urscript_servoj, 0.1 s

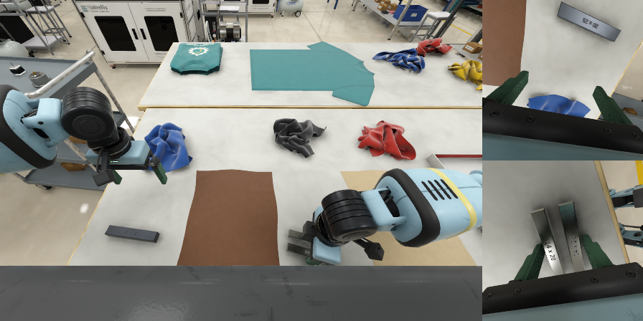R joints 98 49 -111 137 62 -77 20, 287 -186 832, -1 0 -100, -96 28 1, 65. L joints 107 58 -92 119 86 -87 62, 424 262 946, 0 0 -100, 0 100 0, 110. Torso joints 452. Base. Head 0 52. Camera 161 0 1360, 62 0 -79, 0 -100 0
servoj([1.7142, 0.8469, -1.9298, 2.3953, 1.0789, -1.3402, 0.3490]) # right
rq_move(105) # right
servoj([1.8687, 1.0062, -1.6000, 2.0765, 1.4963, -1.5113, 1.0743]) # left
rq_move(0) # left
set_torso([0.452])
set_base([0.000, 0.000, 0.0000])
set_head([0.0003, 0.9080])

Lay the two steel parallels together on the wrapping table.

servoj([1.7160, 0.8472, -1.9280, 2.3970, 1.0817, -1.3419, 0.3496]) # right
rq_move(126) # right
set_base([0.000, 0.000, -0.0001])
set_head([-0.0009, 0.9071])
